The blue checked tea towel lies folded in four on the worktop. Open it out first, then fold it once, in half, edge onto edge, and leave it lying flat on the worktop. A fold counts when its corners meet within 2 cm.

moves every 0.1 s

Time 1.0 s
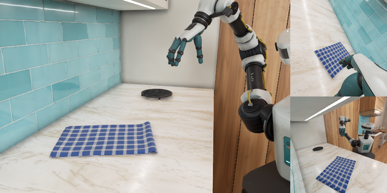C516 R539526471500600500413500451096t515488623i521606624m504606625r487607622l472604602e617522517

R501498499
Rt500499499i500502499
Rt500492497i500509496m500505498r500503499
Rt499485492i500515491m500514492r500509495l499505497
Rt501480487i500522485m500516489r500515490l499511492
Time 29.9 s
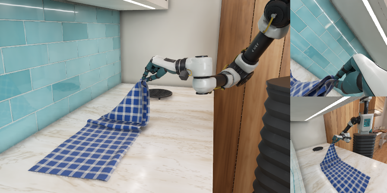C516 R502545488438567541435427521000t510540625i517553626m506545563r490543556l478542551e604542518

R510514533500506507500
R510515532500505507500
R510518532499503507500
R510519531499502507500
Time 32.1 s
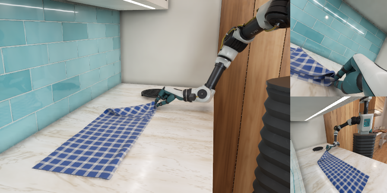C516 R515585531428568513439429536000t510540625i517552626m506545563r490543556l478542551e607510540

R499499498
R498499497
hold
R499499498
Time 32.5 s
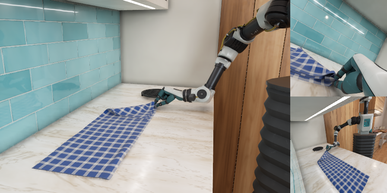C516 R514586531428568513439429536000t510540625i517553626m506545563r490543556l478542551e607510540

hold
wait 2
Rt507518493i504481492m500500501r500499501l500500501
Rt506504497i501495497m500499506r500500503l500499503
Rt505492499i498512500m500499509r500498508l500499505
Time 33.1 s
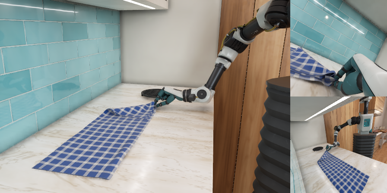C516 R514586531428568513439429536000t510539624i516552626m506544565r490543557l478542552e607510540

Rt505489500i499513500m500501507r500499505l501498507
Rt504489501i499514500m500501504
Rt501494501i500506500m500500502r500500502l501499503
Ri499501500
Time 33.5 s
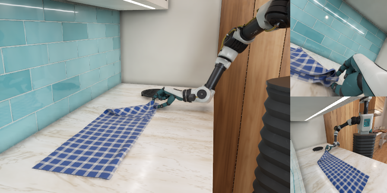C516 R514586531428568513439429536009t515531624i516566625m506544573r490541564l479539559e607510540

Rt500493501i500501500m500499501r500500502l500500501
R504494498501501502500t500485501i500507500m500499501
R511487496503504505500t500483500r500499501
R516480495504507508500t500484500m500500501
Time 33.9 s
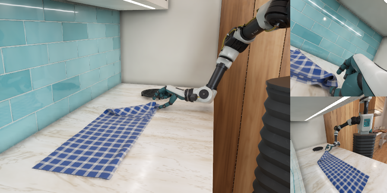C516 R516584531426566515442427536022t516521624i515571625m506544574r490541565l478539560e608510540

R517475495504508511500t500493500r500499501
R515472495504509513500t500503500
R512470495504509513500t500506500
R507477496503506510500
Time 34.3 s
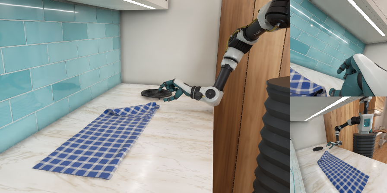C516 R522571530419551529461416538025t515518624i515573625m506544574r490540566l478539560e612511540

hold
R500496499
hold
hold
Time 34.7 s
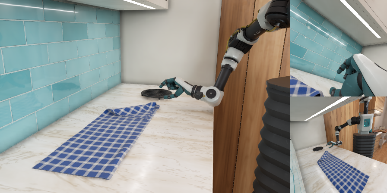C516 R523570530418549530463415537024t516520624i515573625m506544574r490540566l478539560e613511540

R498498490493503500500i500501500
R496498483486506500500
R495497478482507499500
R495497479482507499500
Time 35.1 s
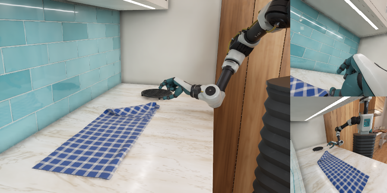C516 R522570525420553527466422553024t516520624i515574626m506544574r490540566l478539560e614515539

R495498479482506499500
R495498480482506499500
R495498480482506498500
R495498480482506498500
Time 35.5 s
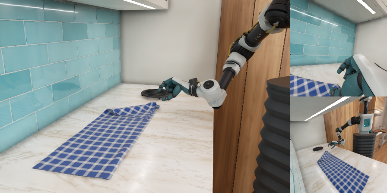C516 R520570516423561519471441576024t515520624i515574626m506544574r490540566l478539560e614520536

R495498479482506498500
R495498479482505498500
R495498479482505497500
R495498480482505496500
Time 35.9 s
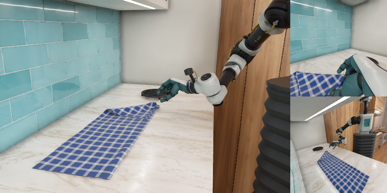C516 R518570509426566509476460589024t515520624i515574626m506544574r490540566l478539560e614525534

R494498480482505496500
R494498479482505496500
R494498479483504495500
R495498480484504494500
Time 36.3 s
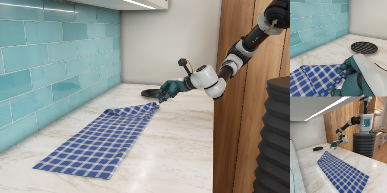C516 R516569500431572495481488597024t515520624i515574626m506544574r490540566l478539560e609526532

R497498487490502495500
hold
hold
R500499498500500500500
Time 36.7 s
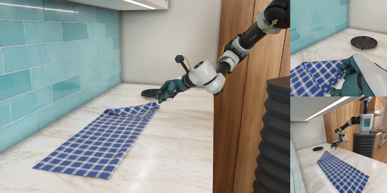C516 R515569498433574491482495598024t515520624i515574626m506544574r490540566l478539560e605523534

hold
hold
R486507501500501502500
R473514504500502503500
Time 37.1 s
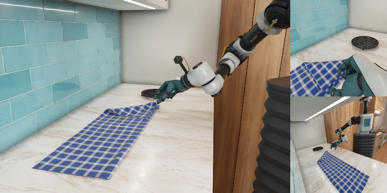C516 R512571499432573492483495598024t515520624i515574626m506544574r490540566l478539560e605525533

R464520505500501502500
R465521505500499500500
R472524505499498499500
R481525504499498498500
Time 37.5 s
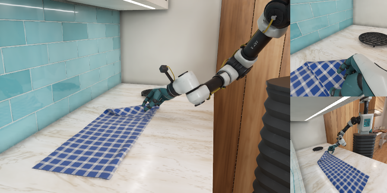C516 R500580501432573490482496598024t515520624i515574626m506544574r490540566l478539560e605539522

R491522502499498497500
R496518500
R499510499499499499500
R500504498
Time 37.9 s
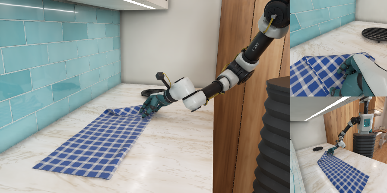C516 R498587501434574488480498598024t516520624i515574626m506544574r490540566l478539560e605543518

hold
Rt499499500
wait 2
R500499500i500499500
R499499501501500500500t499504499i500495499m500500499
R499499502t499504500i500495500m500499500
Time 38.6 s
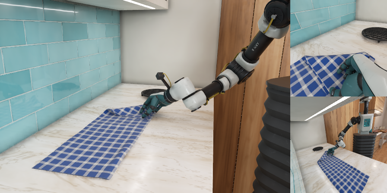C516 R498587502434574488480498598023t516520624i515573625m506544574r490540566l478539560e605542518

R499499502i500496500
R499499503i500497500m500500501
R499499503t499504500i500495500
R499499502
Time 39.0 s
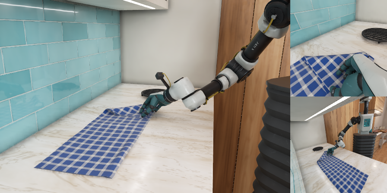C516 R498587503434574488480498598018t516523624i516568625m506543574r490540566l478539560e605541520

R499499502t499510500i500496500
R499499502t499507500i500495500
R500499502t499509500
R500499502t499504500i500495500
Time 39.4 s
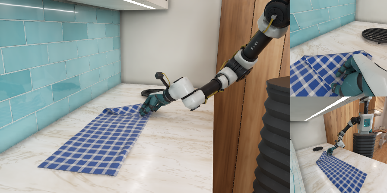C516 R497587504434574488480498598007t516531625i516562625m506543575r490540566l478539560e604540521

R499499502t498504500i500495500
R499499502t499505500i501495500
R499499502t499506500i501495500
Rt499506500i501495500
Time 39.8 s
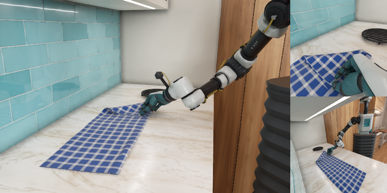C516 R497587506434574488480498598000t516536625i516556626m506543575r490540566l478539560e604539522

R499498500t498506500i500495500
R499493500500503500500t498507499i500495499
R498487501500507499500t499507499i501494498
R496479502500510497500t500507499
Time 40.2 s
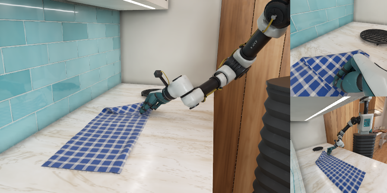C516 R497585507434575491484498599000t515541625i516552626m506543575r490540566l478539560e603538522

R496477503500512496500t501506497i501494498m500500499
R497483501t501514494i502486495m500500497r500500498l501500498
R499493500500503499500t502519491i503480492r500500497
R500497499500501500500t502521491i504479491m500500497r500500497l501500497
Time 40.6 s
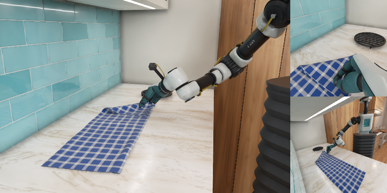C516 R496579508436577498495499600000t515542624i517552626m506544572r490540564l479539558e598537522

Rt502517493i503482492m500500497r500500497
Rt501507497i501493497m500500497r500500497l501500498
Rt501503499i501497499m500500497r500500497l500500498
Rt500503498i500497499m500500497
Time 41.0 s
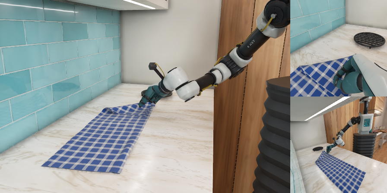C516 R496579508436577498495499600000t515542624i518552626m506544569r490540561l479539556e598537522

R500499499t500497499i500502500m500500499r500501500
Rt500486500i498514501m500500504r500500503l500500502
Rt500477500i498522500m500500506r500500504l500500503
Ri498520500m500500506r500499503l500500503
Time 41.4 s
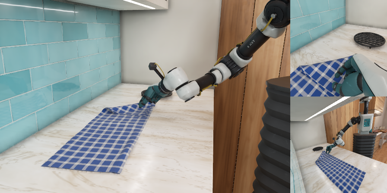C516 R496579508436577498495499600010t515529624i516564627m507543571r490540563l478539556e598537522

Rt500489500m500500502r500500502
Rm500500501r500500502l500500502
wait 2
Ri500499499
Rl501500500
Rt501501500
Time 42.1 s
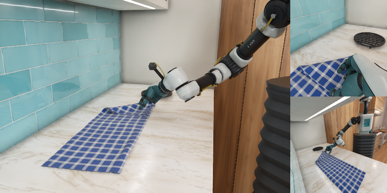C516 R496579508436577498495499600026t515518624i515575625m507543574r490540566l479539559e598537522

R500499499
R500501502501498501500t500501500
R501504505502496501500
R501507506502494502500
R501509504501493502500
